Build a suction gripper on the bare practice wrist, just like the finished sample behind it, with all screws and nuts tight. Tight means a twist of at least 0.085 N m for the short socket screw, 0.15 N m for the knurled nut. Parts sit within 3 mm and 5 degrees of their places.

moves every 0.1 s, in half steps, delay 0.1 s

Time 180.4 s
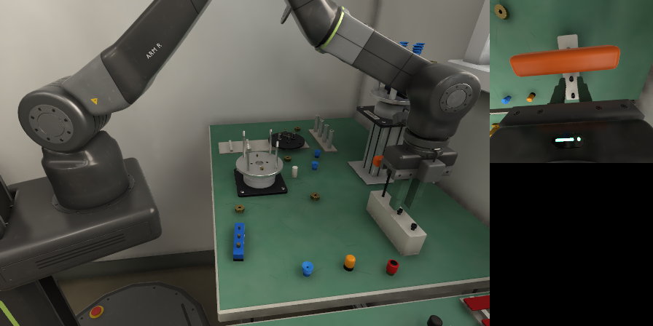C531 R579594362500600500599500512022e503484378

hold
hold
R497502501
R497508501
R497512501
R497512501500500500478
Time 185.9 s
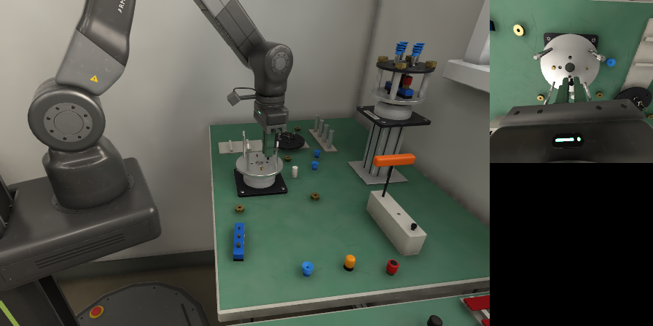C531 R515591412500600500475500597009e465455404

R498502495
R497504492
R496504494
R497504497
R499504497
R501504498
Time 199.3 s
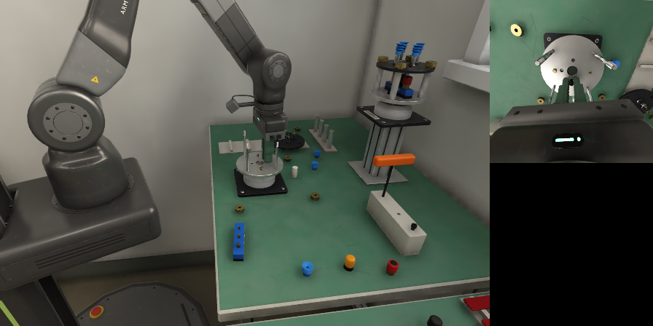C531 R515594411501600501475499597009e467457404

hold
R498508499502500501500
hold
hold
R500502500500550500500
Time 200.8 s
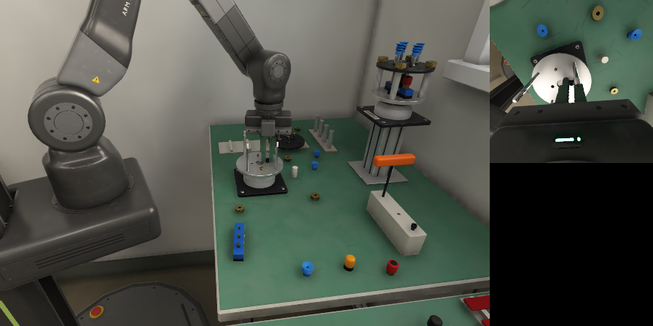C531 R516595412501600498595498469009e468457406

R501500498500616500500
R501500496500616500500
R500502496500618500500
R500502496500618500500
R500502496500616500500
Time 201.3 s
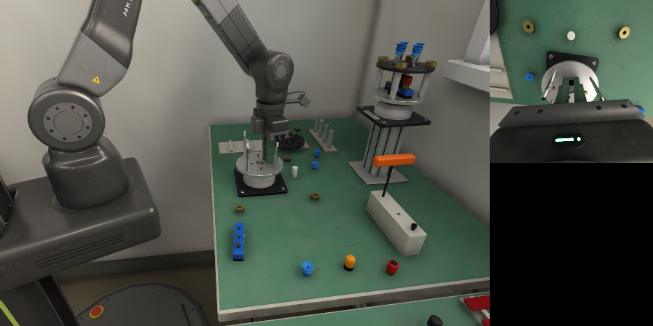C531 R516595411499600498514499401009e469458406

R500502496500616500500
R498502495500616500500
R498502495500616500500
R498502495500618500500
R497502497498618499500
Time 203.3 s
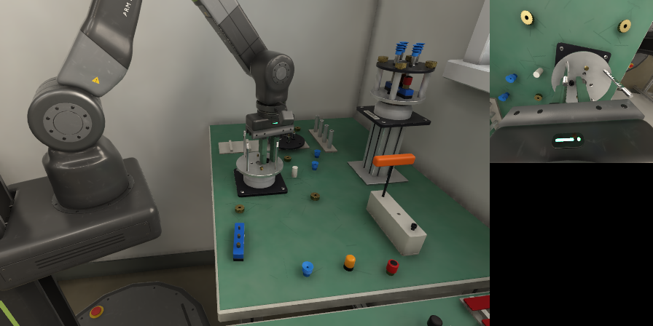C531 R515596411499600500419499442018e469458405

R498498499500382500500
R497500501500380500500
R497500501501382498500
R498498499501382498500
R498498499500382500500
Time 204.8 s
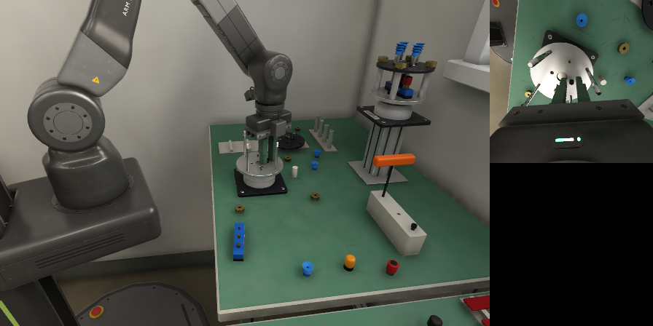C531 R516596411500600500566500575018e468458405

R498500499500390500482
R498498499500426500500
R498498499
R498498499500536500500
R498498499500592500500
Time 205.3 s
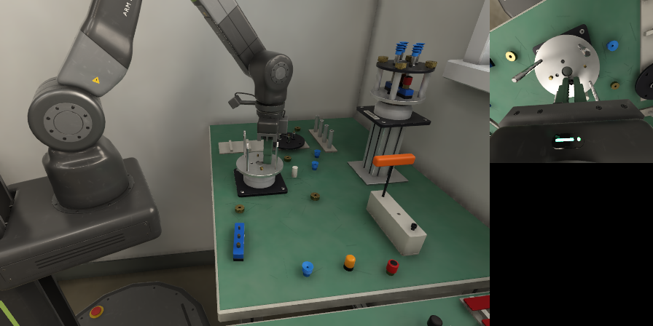C531 R516596412500600500528500596009e468458405

R498498499501616498500
R498498499501618498500
R498498499500618500500
R498498499500618500500
R500498500500618500500
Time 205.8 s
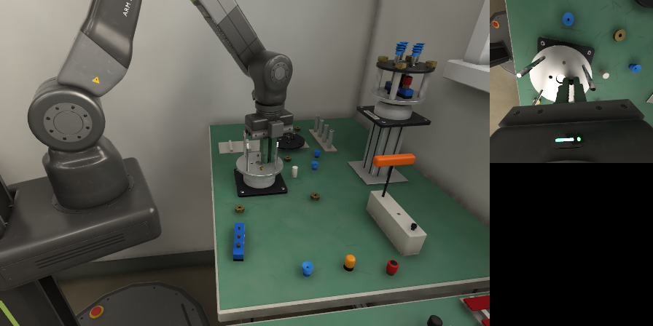C531 R516596411500600500598500518009e468458405

R500498500500618500500
R500498500500618500500
R501498498500618500500
R501498498501618498500
R500498500501618498500
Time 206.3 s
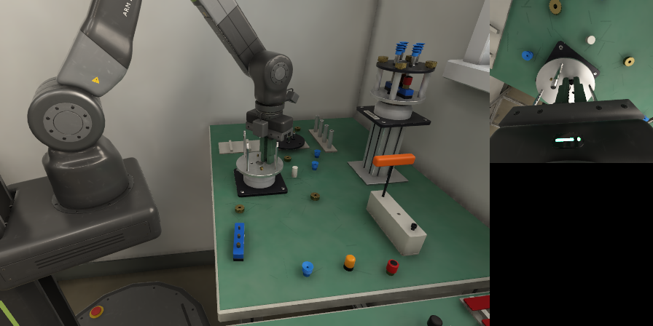C531 R515596411500600500559500419009e468458405

R500498500500618500500
R501500498500620500500
R501498498500620500500
R501498498500618500500
R501498498499618497500
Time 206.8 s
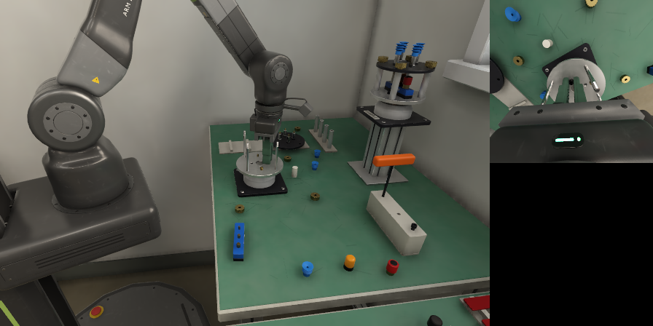C531 R515596411499600500452500412009e469458405

R501498496499618497500
R501498496500618500500
R501498496500618500500
R501498498498618499500
R501498498499618497500
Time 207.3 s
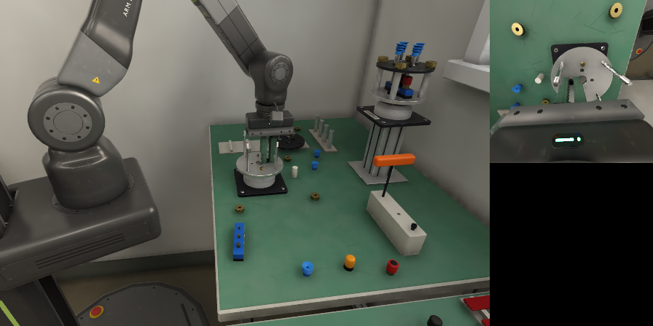C531 R515596412499600500400499505009e469458405

R501498498501618498500
R499498497500612500514
R499498497500576500509
R499498497498536499500
R499498497498512499500
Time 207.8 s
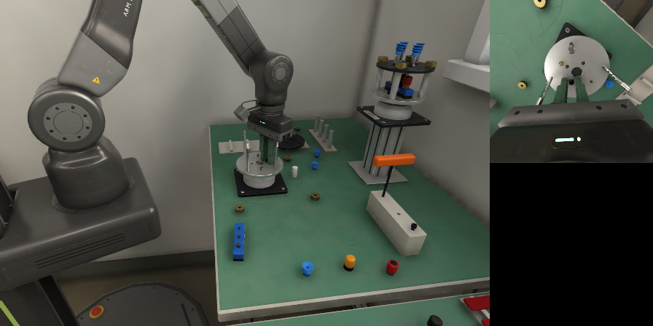C531 R516596411500600500435500576023e469458405

hold
hold
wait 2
R498498499500450500500
R498498499500402500500
R497498501502386501500
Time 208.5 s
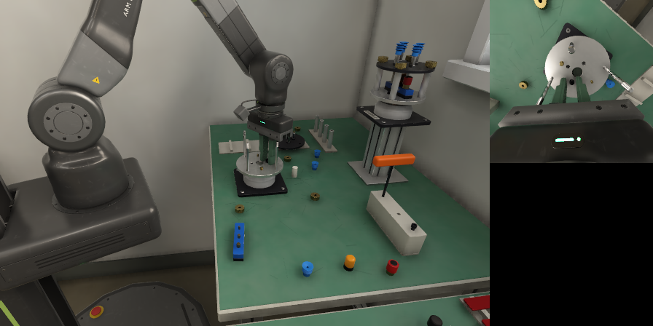C531 R516596411500600500418500558018e469458405

R497500501502384501500
R498500499500382500500
R498498499500382500500
R498498499500384500500
R500498500500384500500
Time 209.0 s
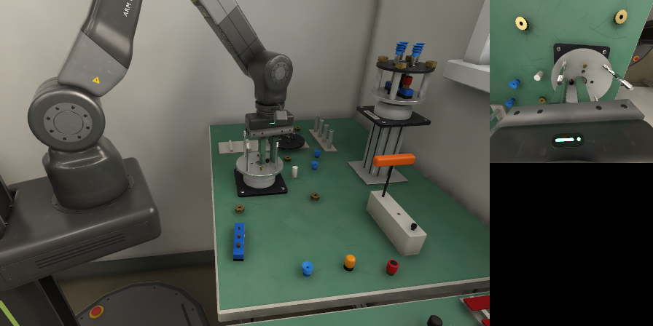C531 R515596412499600500412499453018e468458405

R498498499500382500500
R499498497500382500500
R499500497500384500500
R498500499502384501500
R498498499500384500500
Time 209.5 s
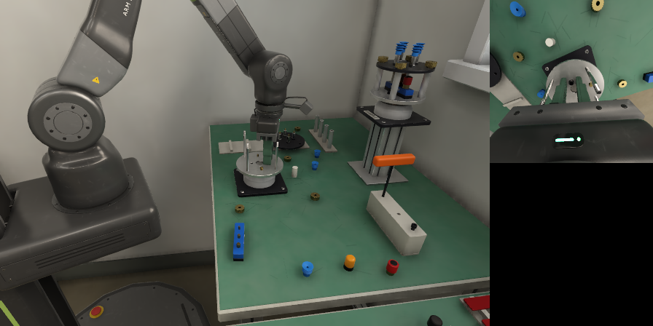C531 R515596411500600499503499400018e468458405

R498498499500384500500
R498500499500382500500
R498500499500382500500
R498500499500384500500
R498498499500384500500
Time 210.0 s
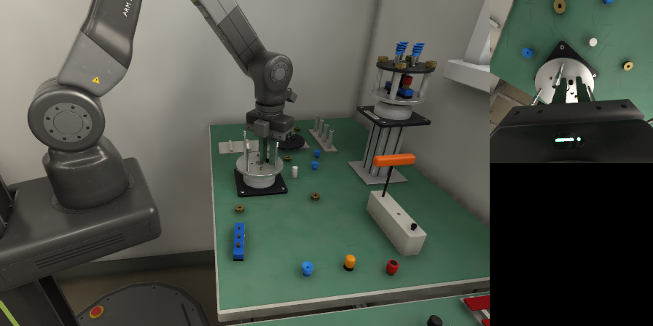C531 R516596411500600500591500458018e469458405

R498498499500384500500
R496498499500384500500
R498500499500382500500
R498500499500382500500
R498500499500384500500
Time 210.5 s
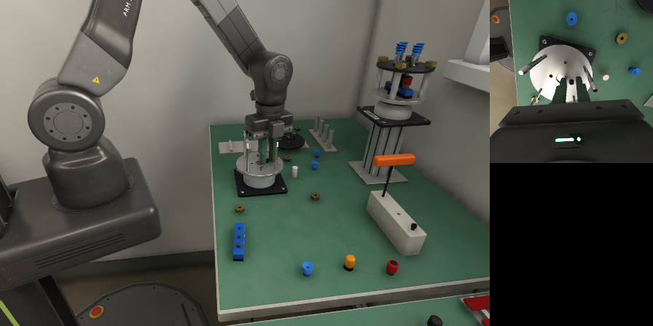C531 R516596411500600500578500563018e469458405

R498498499500384500500
R498498499502384501500
R498498499503390499482
R498498499501426498500
hold
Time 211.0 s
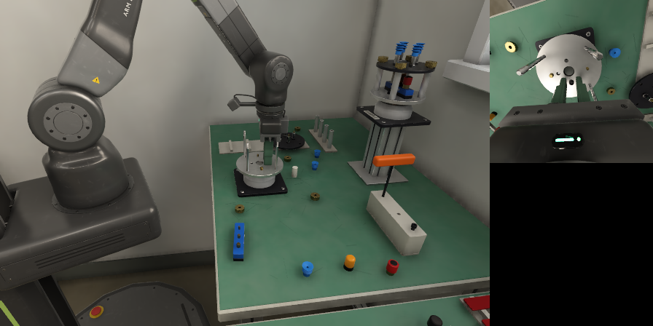C531 R515596411500600501485500599014e468458405

R499498497500538500500
R499498497500592500500
R498498499500614500500
R498498499500620500500
R498498499500620500500
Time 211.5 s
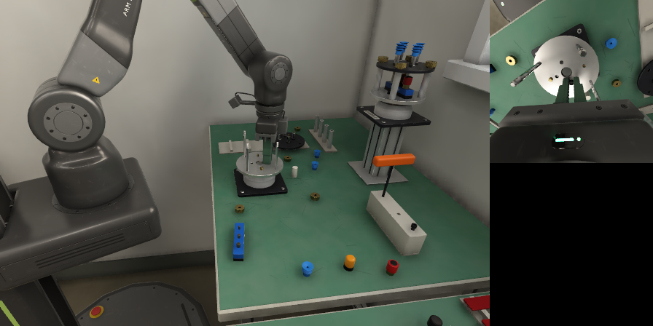C531 R515596412500600500544500590008e468458405

R500498500500618500500
R500498500500618500500
R500496500500618500500
R500496500500618500500
R500496500500618500500
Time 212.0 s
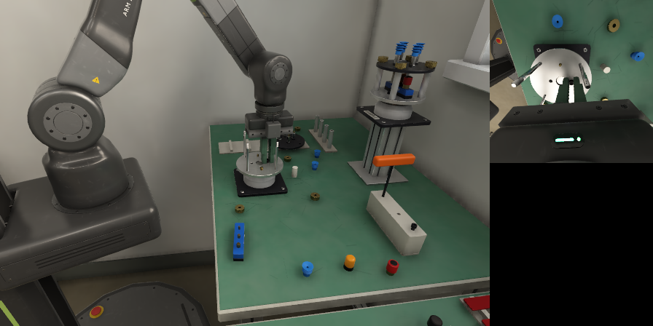C531 R516596411500600500600500499008e468458405

R500496500500618500500
R500496500500618500500
R498496499500618500500
R499498497500618500500
R499498497500618500500
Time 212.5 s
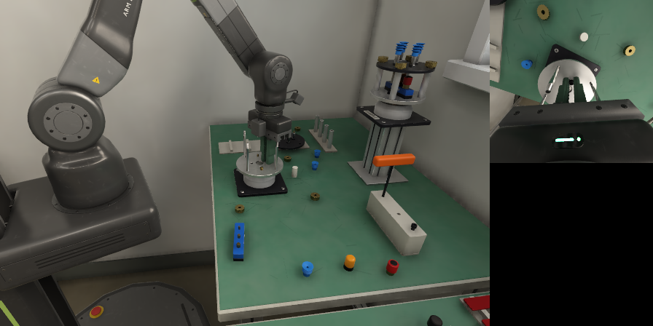C531 R515596411500600499542500409008e469458405

R499498497500618500500
R499498497500620500500
R499498497498620499500
R499498497498618499500
R499498497501618498500
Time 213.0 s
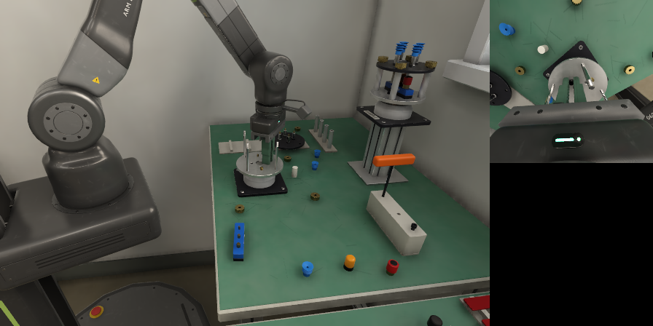C531 R515596411499600500436499423008e469458405

R499498497501618498500
R499498497500618500500
R498498499500618500500
R498496499500612500514
R500498500500576500509
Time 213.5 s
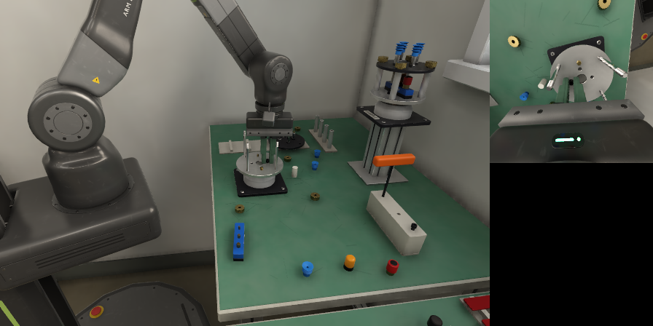C531 R515596411500600501403500523008e469458405

R500498500498526499500
R500498500498462499500
R500498500500408500500
R500498500500384500500
R500498500500380500500
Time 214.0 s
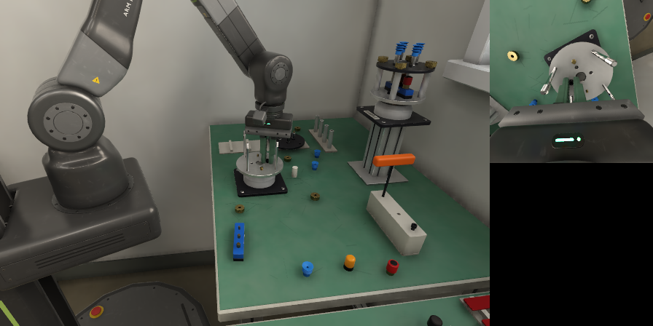C531 R515596411499600500400499503008e469458406

R500498500502380501500
R498498499502380501500
R496498499500380500500
R496498499500382500500
R498500499500382500500
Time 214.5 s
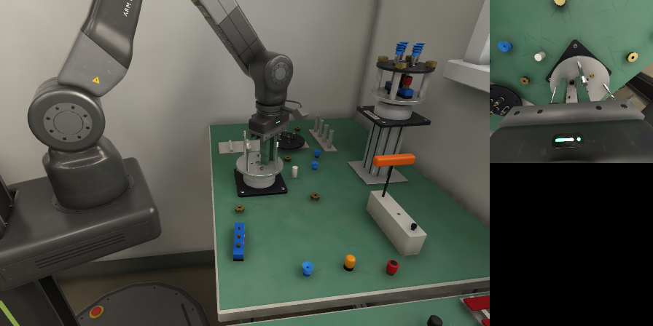C531 R515596411499600500456499410017e469458405

R499500497500382500500
R499498497500382500500
R498498499500382500500
R498498499500382500500
R498498499500382500500
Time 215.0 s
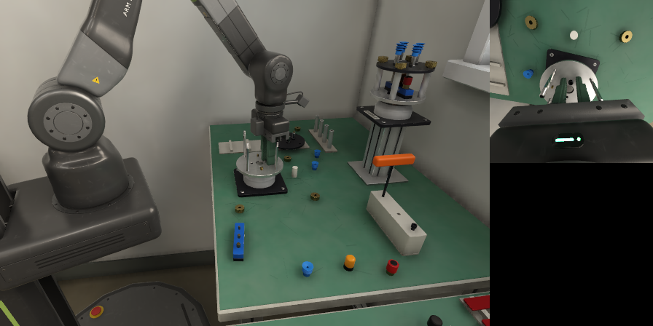C531 R516596411500600499561500421017e469458405

R498498499500382500500
R498500499500382500500
R498500499500382500500
R498498499500382500500
R497496501500380500500
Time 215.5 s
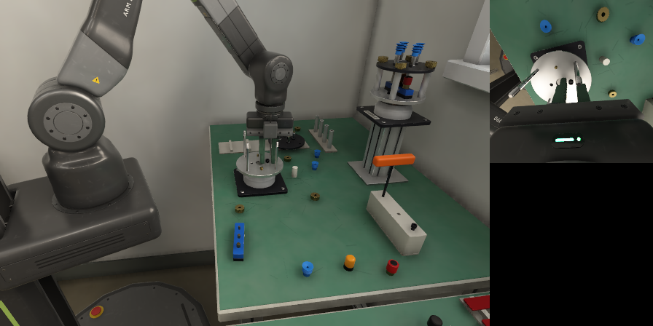C531 R516596411500600499598500521017e469458405

R497498501500380500500
R498498499500382500500
R498498499502382501500
R498498499502382501500
R498500499501390498483
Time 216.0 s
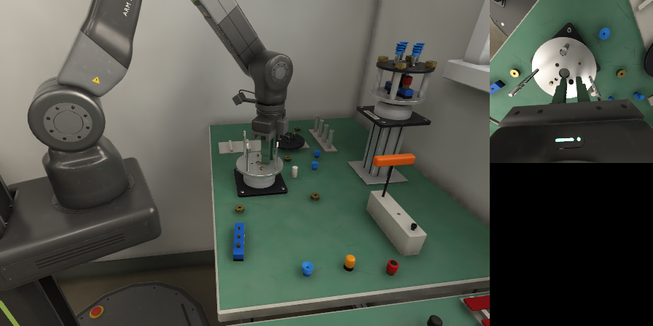C531 R516596412500600500523500597017e468458405

R498500499501424498500
R498498499500464500500
R499498497500488500500
hold
hold
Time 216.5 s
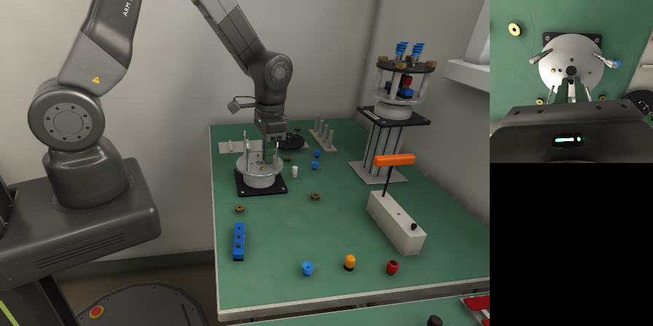C531 R516596412500600500475500597009e468458405

hold
hold
R498500499500550500500
R498500499500598500500
R498500499500616500500
R500500500500616500500
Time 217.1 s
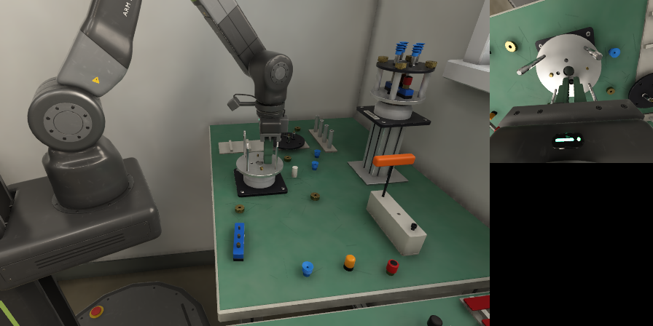C531 R516596412500600500523500597008e468458405

R500500500500616500500
R500500500500616500500
R500500500500618500500
R500500500500618500500
R499500502500616500500
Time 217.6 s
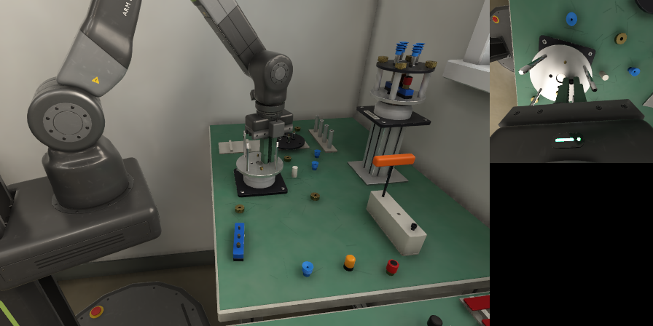C531 R516596411500600500597500523008e469458405

R499500502500616500500
R499500502500616500500
R500500500500616500500
R500500500500616500500
R500500500501618498500
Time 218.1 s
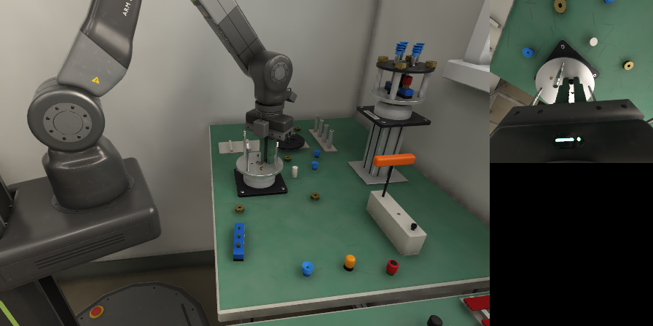C531 R515596411499600500564500423008e468458405

R500500500501618498500
R500500500500616500500
R500500500500616500500
R500500500500616500500
R500500500500618500500
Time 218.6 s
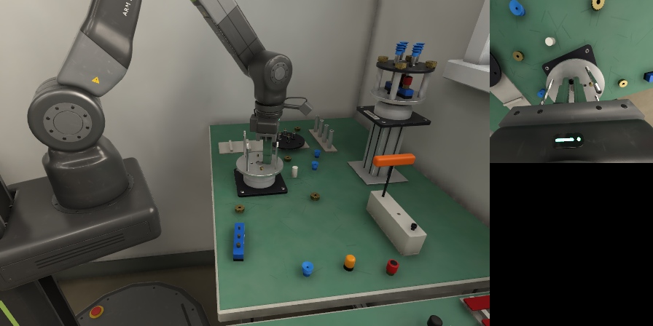C531 R515596411499600500460500408008e468458405

R500500500500618500500
R501500498500616500500
R499500497500616500500
R499500497498616499500
R499500497498616499500
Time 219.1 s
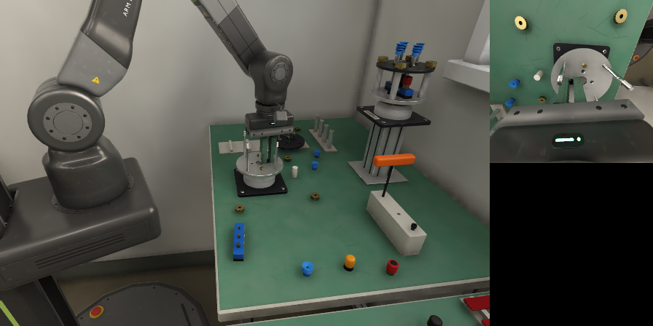C531 R515596412499600501400499495008e469458405

R498500499498618499500
R498500499500610500514
R499500497501574498509
hold
R499498497500462500500
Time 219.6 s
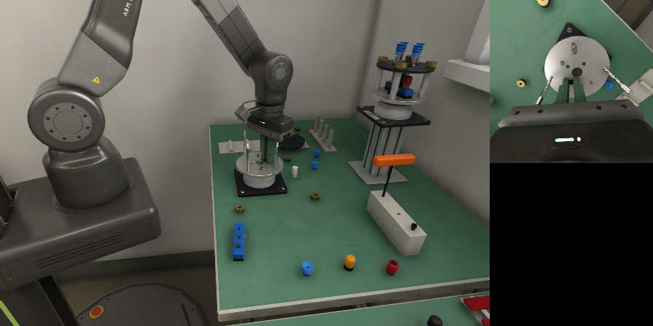C531 R515596412500600501433500574020e469458405

R500498500500408500500
R498498499500386500500
R498500499500382500500
R498500499500382500500
R498500499500382500500
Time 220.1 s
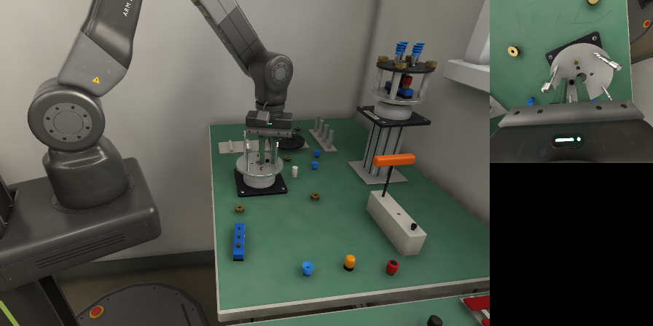C531 R515596411499600500400499494017e469458405

R498500499500380500500
R498498499500380500500
R498498499500382500500
R498498499500382500500
R498498499500382500500
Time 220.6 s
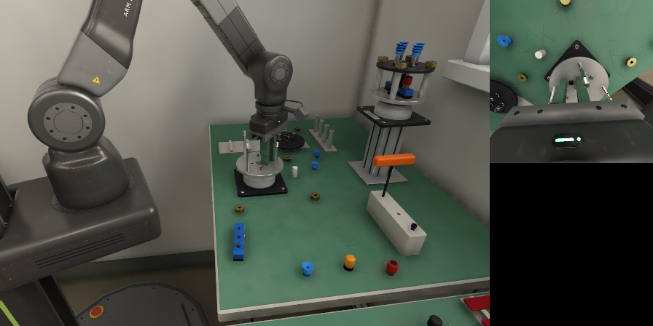C531 R515596411499600500462499407017e469458405

R498498499500382500500
R498498499500382500500
R500498500500382500500
R498500499500382500500
R496500499500382500500
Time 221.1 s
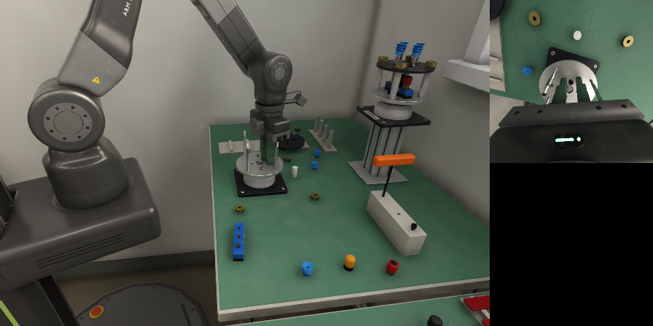C531 R516596411500600499567499426017e469458405

R496500499500382500500
R498498499500382500500
R498498499500382500500
R500498500500382500500
R498498499500382500500
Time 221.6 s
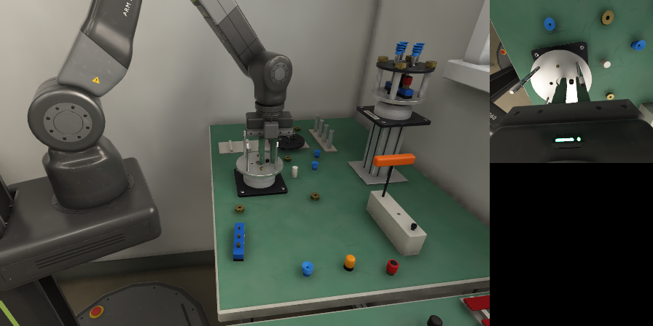C531 R516596411500600500596500528017e469458405

R498498499500382500500
R498498499500382500500
R498500499500388500482
R498500499500424500500
hold
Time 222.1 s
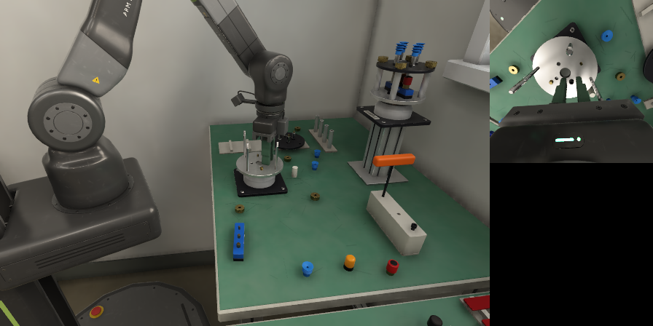C531 R516596411500600500522500598017e469458405

R498498499500538500500
R498498499500592500500
R498498499501614498500
R497498501501618498500
R497498501500618500500
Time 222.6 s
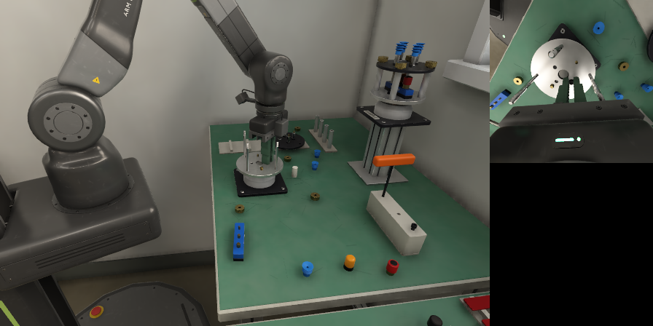C531 R516596411501600500574500567008e468458405

R497498501500618500500
R497498501500618500500
R497500501502618501500
R499500502502620501500
R500500500500620500500
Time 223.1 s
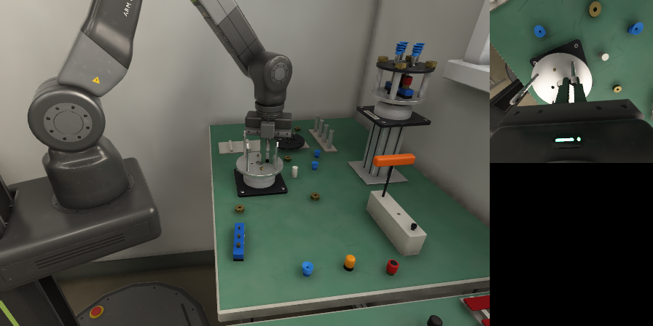C531 R515596411500600500593500463008e469458405

R500498500500618500500
R500498500501618498500
R498498499501618498500
R498498499500618500500
R498498499500618500500
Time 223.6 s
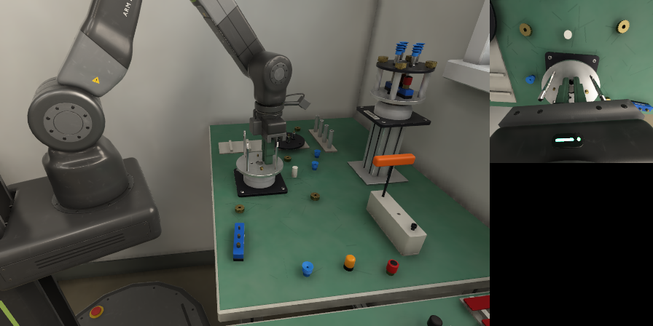C531 R515596411500600500506500400008e469458406

R498498499500618500500
R498498499500618500500
R498498499500618500500
R500498500500618500500
R500498500500618500500
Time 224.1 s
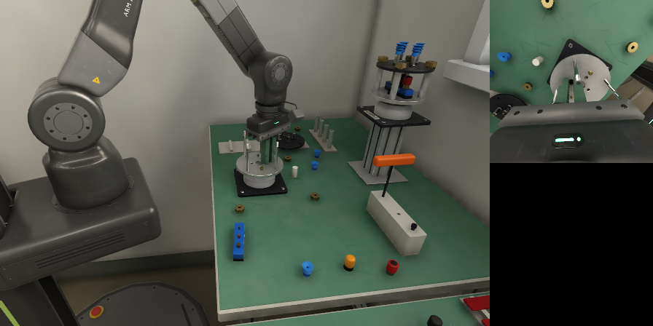C531 R515596411499600500413499451008e469458406

R500498500501618498500
R501498498499618497500
R501500498500618500500
R499500497500612500514
R499500497500576500509
